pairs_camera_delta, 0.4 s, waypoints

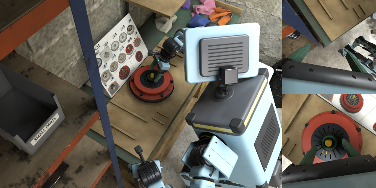R 72 -113 1440, -39 61 69, -27 -79 55, 78. L 11 305 1106, -9 11 99, 98 -16 11, 110. Base. Camera 1237, 0 -57 -82

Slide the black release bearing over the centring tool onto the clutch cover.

R: position x=+34 y=-29 z=-23 rotation rx=+0.6 ry=+1.7 rz=-1.1 grip=+10 | L: position x=+0 y=+0 z=+0
